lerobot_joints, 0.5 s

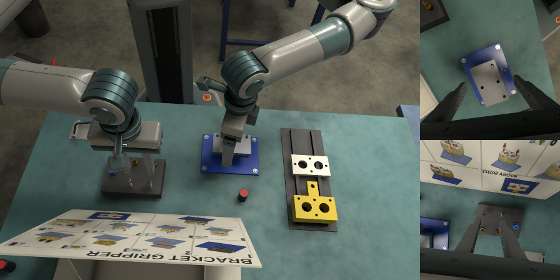R joints 91 38 -88 101 -89 92 -97, 615 -196 118, 0 0 -100, -34 -94 0, 42. L joints 87 22 -90 100 -93 90 -45, 586 46 68, 0 1 -100, -84 54 1, 110. Torso joints 704. Base. Camera 944 -152 756, -48 18 -86, 30 95 3
{"right_j1.pos": 90.6, "right_j2.pos": 38.4, "right_j3.pos": -87.7, "right_j4.pos": 101.0, "right_j5.pos": -89.2, "right_j6.pos": 92.2, "right_j7.pos": -97.2, "right_grip.pos": 33, "left_j1.pos": 86.8, "left_j2.pos": 21.6, "left_j3.pos": -90.2, "left_j4.pos": 99.7, "left_j5.pos": -93.3, "left_j6.pos": 89.6, "left_j7.pos": -44.9, "left_grip.pos": 86, "t1.pos": 704.2, "forward.pos": 0.0, "left.pos": 0.0, "turn_left.pos": 0.0}

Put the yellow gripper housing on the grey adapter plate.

{"right_j1.pos": 90.6, "right_j2.pos": 38.4, "right_j3.pos": -87.7, "right_j4.pos": 101.1, "right_j5.pos": -89.2, "right_j6.pos": 92.2, "right_j7.pos": -97.2, "right_grip.pos": 33, "left_j1.pos": 87.6, "left_j2.pos": 22.0, "left_j3.pos": -87.8, "left_j4.pos": 98.7, "left_j5.pos": -91.9, "left_j6.pos": 92.0, "left_j7.pos": -1.1, "left_grip.pos": 90, "t1.pos": 704.3, "forward.pos": -0.1, "left.pos": 0.0, "turn_left.pos": 0.0}
